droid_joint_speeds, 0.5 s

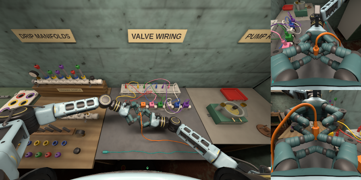R joints -1 38 -38 101 135 -42 -21, 375 -10 120, 21 98 1, 98 -21 1, 3, tips 19 -10 106, 19 10 106, -19 4 109, -19 -5 109. L joints 60 46 -91 105 130 -36 9, 370 -30 143, -17 -88 -44, -98 18 0, 23, tips 18 20 109, 19 -19 109, -19 -19 109, -19 19 109. Torso joints 752. Base. Head 0 49. Camera 131 0 649, 66 0 -75, 0 -100 0

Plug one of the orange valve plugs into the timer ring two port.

[0.00, 0.00, 0.00, 0.00, 0.00, 0.00, 0.00, 1.00, 0.000, 0.000, 0.000, 0.000, 0.000, 0.000, 0.000, 0.000, 0.000, 0.000, 0.000, 0.000, 0.50, 0.00, -0.44, 0.26, -0.55, 0.27, 0.92, 0.79, 0.000, 0.000, 0.000, 0.000, 0.000, 0.000, 0.000, 0.000, 0.000, 0.000, 0.000, 0.000, 0.000, 0.000, 0.000, 0.000, 0.00, 0.00]
